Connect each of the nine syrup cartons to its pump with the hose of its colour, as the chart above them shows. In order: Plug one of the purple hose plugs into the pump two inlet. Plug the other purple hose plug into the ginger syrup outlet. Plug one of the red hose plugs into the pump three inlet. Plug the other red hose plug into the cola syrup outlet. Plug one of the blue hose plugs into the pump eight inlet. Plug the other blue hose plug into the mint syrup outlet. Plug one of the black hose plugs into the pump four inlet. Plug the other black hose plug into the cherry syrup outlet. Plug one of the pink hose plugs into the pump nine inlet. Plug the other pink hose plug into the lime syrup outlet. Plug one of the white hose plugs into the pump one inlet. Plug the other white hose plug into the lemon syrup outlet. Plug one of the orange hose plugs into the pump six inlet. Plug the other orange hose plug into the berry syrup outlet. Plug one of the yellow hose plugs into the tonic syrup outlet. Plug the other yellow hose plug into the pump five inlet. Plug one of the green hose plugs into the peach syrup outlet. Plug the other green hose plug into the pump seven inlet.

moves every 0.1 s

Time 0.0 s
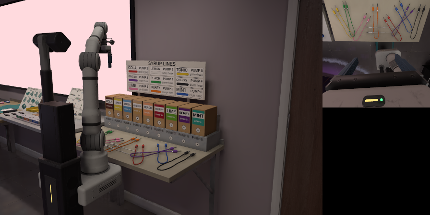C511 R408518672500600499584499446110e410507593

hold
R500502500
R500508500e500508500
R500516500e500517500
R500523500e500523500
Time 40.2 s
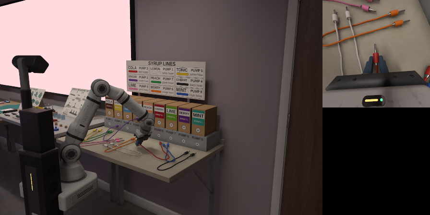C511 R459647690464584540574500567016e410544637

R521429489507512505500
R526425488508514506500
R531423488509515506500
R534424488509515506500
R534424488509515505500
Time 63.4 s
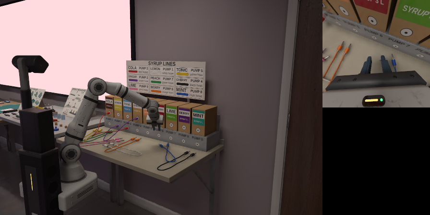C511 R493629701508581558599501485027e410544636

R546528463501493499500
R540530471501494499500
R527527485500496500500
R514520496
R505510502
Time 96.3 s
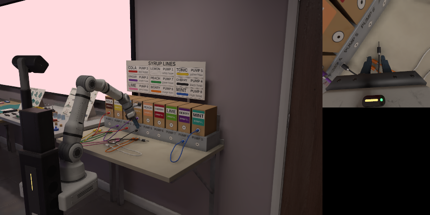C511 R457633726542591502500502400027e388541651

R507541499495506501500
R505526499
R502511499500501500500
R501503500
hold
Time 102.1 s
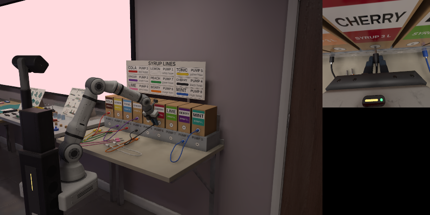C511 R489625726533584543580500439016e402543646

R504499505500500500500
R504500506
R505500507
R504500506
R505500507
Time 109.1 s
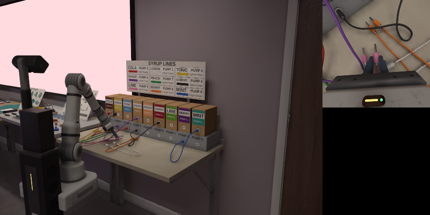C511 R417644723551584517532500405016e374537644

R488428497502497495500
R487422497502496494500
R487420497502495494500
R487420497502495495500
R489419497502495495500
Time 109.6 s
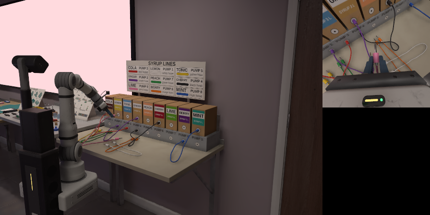C511 R411604721557578525539501408016e368533620

R490419498502495495500
R495419500502496494500
R500419501502496494500
R507419503503496494500
R512419504503496494500
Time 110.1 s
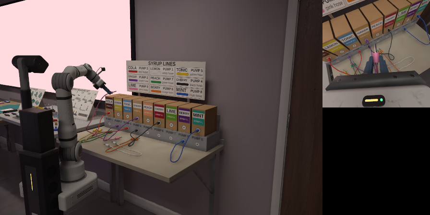C511 R410562721562572533547500411016e367534611

R515420505503495494500
R517420506503495494500
R518420506504496494500
R518421506504496494500
R519424506503496494500
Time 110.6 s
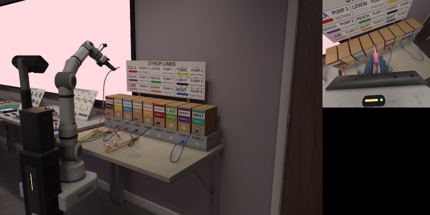C511 R418521724565564542554500416016e368533620

R520427504503496494500
R528439500503496495500
R537452495503496496500
R547466489502496497500
R559485483501496498500
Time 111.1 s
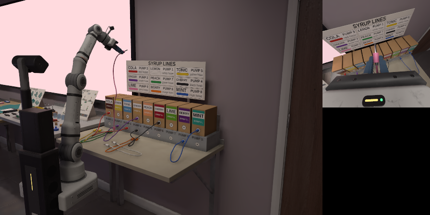C511 R435495721565558549561500420016e376536640

R570503476500497499500
R573516470499498500500
R569527469498498501500
R562540471497497502500
R556550470496497502500
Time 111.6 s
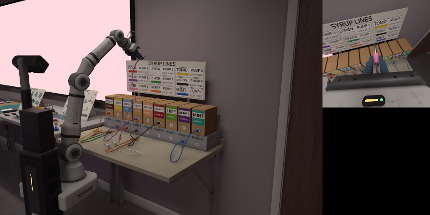C511 R470508706560561551565499424016e383535633

R548559471493498501500
R544565472490499499500
R541568472487499497500
R540568471485499494500
R538569471483500492500
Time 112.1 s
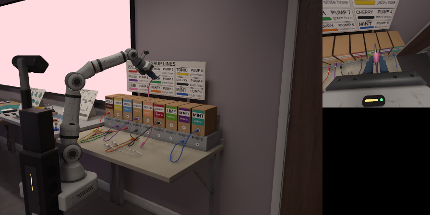C511 R491541692562567540567481428016e379534625

R536570471481500491500
R533571470480501490500
R530572470481501488500
R526573470481501487500
R523570471482501488500
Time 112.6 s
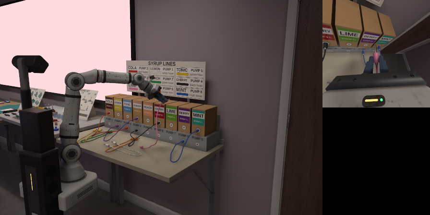C511 R507577676576563518559446440016e379534624

R519561476485500490500
R516552480488500491500
R514547482490500492500
R513545484491500494500
R513542485492500495500
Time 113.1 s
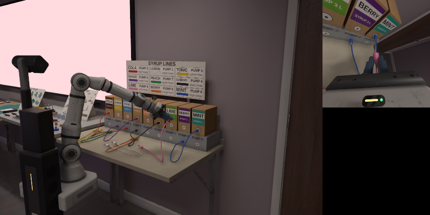C511 R515603666584554507551428452016e386535627

R512540486493500495500
R516544488493500495500
R523552491493500496500
R530557496494500497500
R539558505496500498500
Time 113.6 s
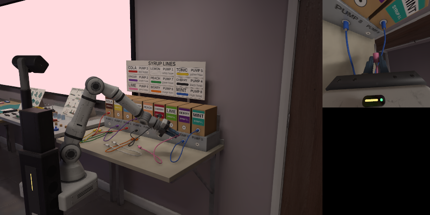C511 R526629661587550501546420461016e404541633

R547555514497500499500
R553548519498500501500
R551536519499499501500
R539521514
R525511508
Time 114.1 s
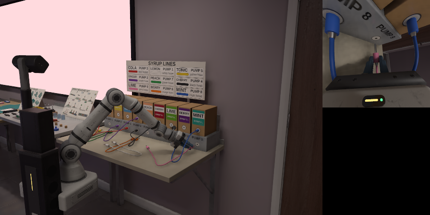C511 R549648669586550500547420463016e431559643

R512502504
hold
hold
hold
hold
R501498502
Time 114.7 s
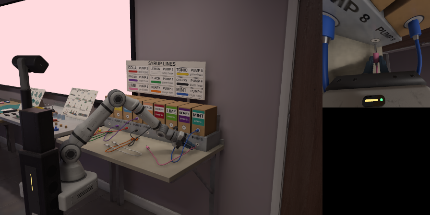C511 R551649670587550500547420463016e433561644

R501497503499501500500
R502496504
R502496504
R503497504
R503499505
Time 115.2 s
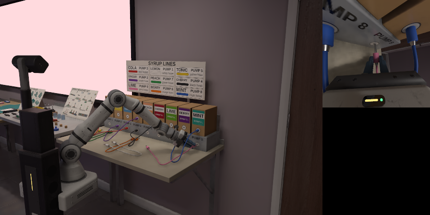C511 R552647672586550499546419464016e433562645

R504500505
R504499506
R504499505500500500500
R504499505
R504499505
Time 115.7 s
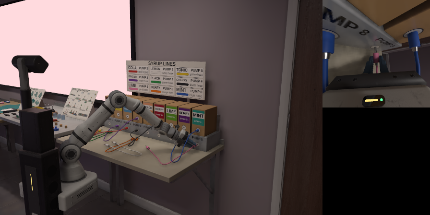C511 R554647674586551498547419464016e434563646

R505499506
R506499507
R505499506
R506499507
R507499508
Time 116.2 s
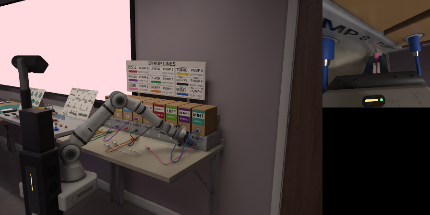C511 R555647676586551498547419464016e435564647

R508499509
R509500511
R500501500500500500500
hold
hold
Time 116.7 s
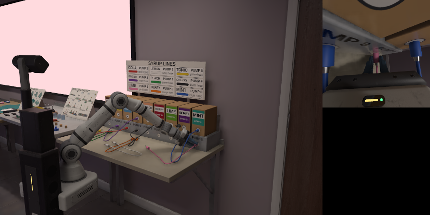C511 R556647678586551498547419464016e435565648

hold
hold
R499500498
R500500498
hold
R500500498500500500500
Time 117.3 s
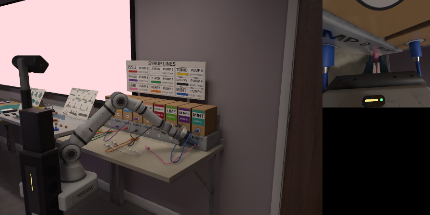C511 R556647678586551498547419464016e436565648

hold
hold
R500500498500500500511
hold
hold
hold
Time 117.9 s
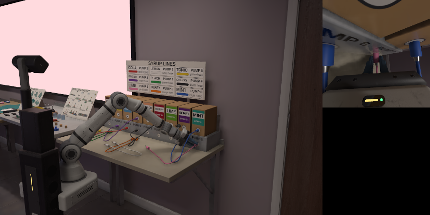C511 R556647678586551499547420464016e436565648

hold
hold
hold
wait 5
R499500500
hold
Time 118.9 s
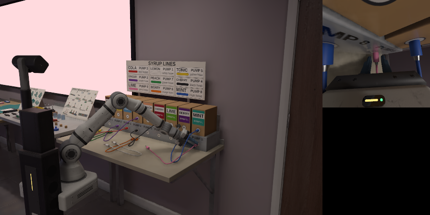C511 R556647677586551499547419464027e436565648

hold
hold
R494496498
R485491496499501501500
R471483492499502501500
R458477488499502501500
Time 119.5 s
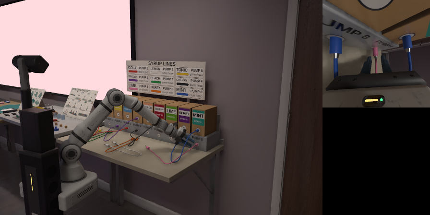C511 R548643675586552497547420464027e431560646

R448472485498503502500
R442470484498504502500
R440471486498503503500
R440474488498501505500
R447481492501495509500
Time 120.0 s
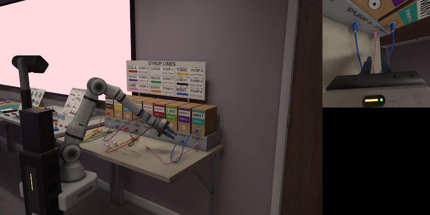C511 R518629668583556493550421465027e406543638

R455489497504489513500
R464494500506487513500
R476497503505488510500
R486501504503490508500
R492502503502492507500
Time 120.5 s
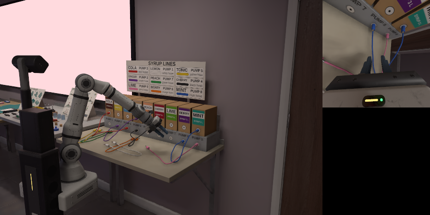C511 R505627669570570512570435471027e392537630

R491501502502493506500
R491500502503493506500
R491501502503492506500
R490502503502491508500
R488503504502488510500
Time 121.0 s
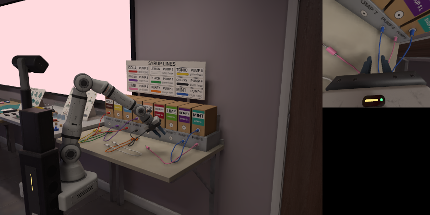C511 R500627669559577524581445479027e390536627

R487503505503486511500
R486503505504486511500
R483505505503483514500
R479508506503477518500
R477511507503474521500
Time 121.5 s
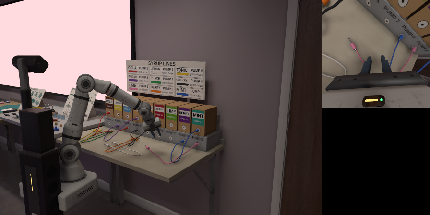C511 R491630672527586543595468505027e394537626

R476514507502473522500
R476519508501474522500
R477524509501476521500
R481524510501483517500
R487520510502491510500
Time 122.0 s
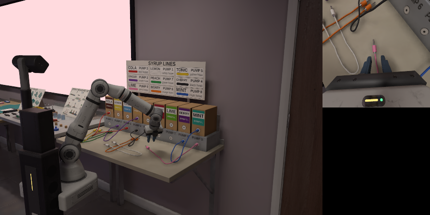C511 R480640677479586547591500541027e412544630

R493512507502497504500
R497505503
hold
hold
R500501500
R499504502
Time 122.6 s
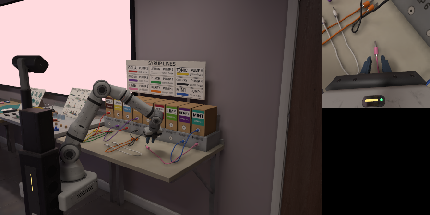C511 R479642678477585548591501542027e415546631

R498508505
R496514509
R494520512501499500500
R493523514
R493522514
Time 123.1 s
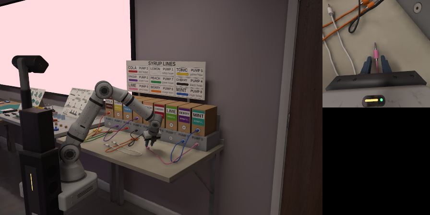C511 R477650683477584548590500543027e418548633

R495517510
R497511507
hold
R499501501
R499501501500500500473
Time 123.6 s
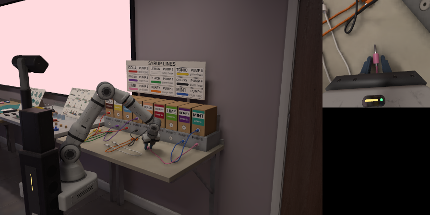C511 R475655686477584548590500543027e419549635

hold
hold
R501501501
hold
hold
R501493500
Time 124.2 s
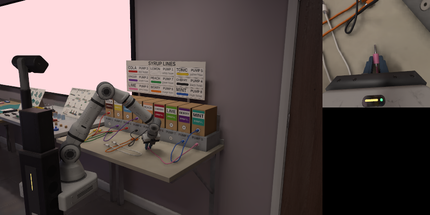C511 R475655686476584548590501543016e419549635

R502482499500501499500
R504463498500503499500
R506449499500506500500
R512443502500515500500
R516446505500526500500
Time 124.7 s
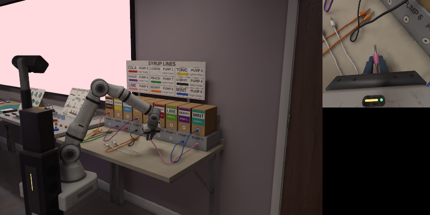C511 R478636686483585550594500533016e410543632

R519457507501532500500
R520469508501534500500
R522481509501535500500
R522488509501536500500
R526495512501536500500
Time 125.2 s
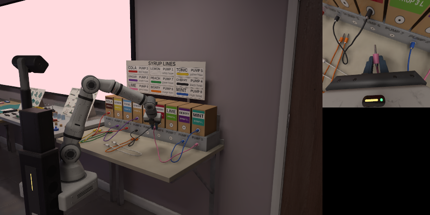C511 R489622690515584552596500473016e399539630

R530500517501534500500
R536505527500526500500
R537508533500517499500
R530508530500508499500
R518505520
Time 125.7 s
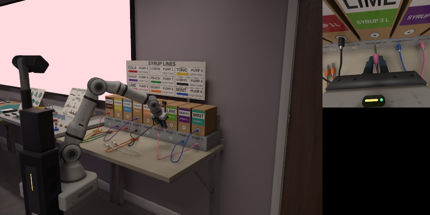C511 R505624703534584542578499438016e407543639

R508501509
hold
R500500501
hold
hold
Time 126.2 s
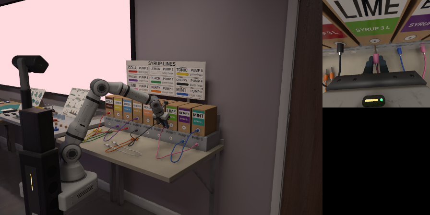C511 R508624705534584542578499438016e409545640

R501500501
R503499503
R504500505500501501500
R504500505
R504499505
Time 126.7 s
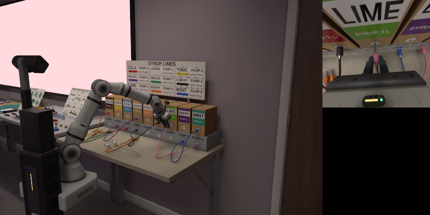C511 R509624707534584542578500437016e411546641

R503499504
R503500504
R503500505
R504500505
R504500505
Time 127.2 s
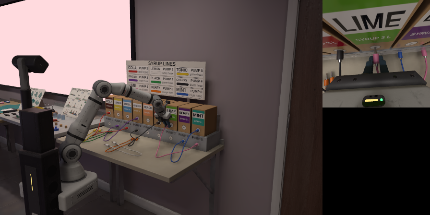C511 R511624710534584542578500437016e413547643

R504500505
R505500506
R505501507
R505501506
R505500506
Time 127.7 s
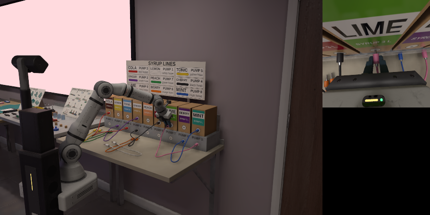C511 R512624711533585541578500437016e415548644

R506501508
R507501509
R508501510
R508501511
R507501510501500499500
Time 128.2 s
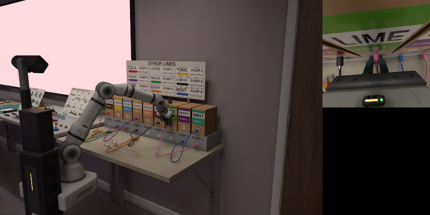C511 R514624713533585541578500437016e417550646

R507501509
hold
R506501508
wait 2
R503501504
R500501500
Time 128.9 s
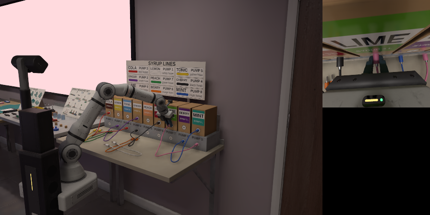C511 R514624714533585541578500438016e417550646

hold
hold
hold
R500501500500500500510
hold
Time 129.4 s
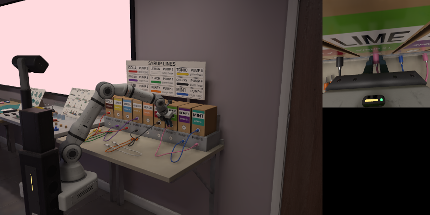C511 R514624714533585541578500438020e416550646

R500500500
hold
hold
hold
R497493497
R492486494499500501500
